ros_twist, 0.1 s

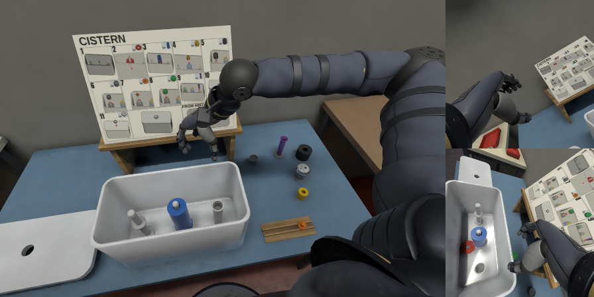R 443 -124 272, -17 3 -98, 79 60 -12, 68, tips 15 5 124, 24 88 125, 6 88 125, -10 40 66, -21 39 60. L 458 311 502, 47 -36 -81, -77 28 -57, 65, tips 15 -7 124, 21 -87 125, 4 -86 125, -12 -87 122, -27 -88 110. Base. Head -26 49. Camera 120 -34 669, 59 -28 -76, -44 -90 0

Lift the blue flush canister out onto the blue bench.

right_twist: {linear: {x: -0.088, y: 0.180, z: -0.034}, angular: {x: 0.41, y: 0.03, z: -0.73}}
right_gripper: {position: 0.068}
right_thumb: {thumb_x: 0.000, thumb_y: 0.000, thumb_z: 0.000}
right_index: {index_x: 0.000, index_y: 0.000, index_z: 0.000}
right_middle: {middle_x: 0.000, middle_y: 0.000, middle_z: 0.000}
right_ring: {ring_x: 0.000, ring_y: 0.000, ring_z: 0.000}
right_little: {little_x: 0.000, little_y: 0.000, little_z: 0.000}
left_twist: {linear: {x: 0.000, y: 0.000, z: 0.000}, angular: {x: 0.00, y: 0.00, z: 0.00}}
left_gripper: {position: 0.065}
left_thumb: {thumb_x: 0.000, thumb_y: 0.000, thumb_z: 0.000}
left_index: {index_x: 0.000, index_y: 0.000, index_z: 0.000}
left_middle: {middle_x: 0.000, middle_y: 0.000, middle_z: 0.000}
left_ring: {ring_x: 0.000, ring_y: 0.000, ring_z: 0.000}
left_little: {little_x: 0.000, little_y: 0.000, little_z: 0.000}
cmd_vel: {linear: {x: 0.000, y: 0.000}, angular: {z: 0.00}}
head: {pan: 0.00, tilt: 0.00}
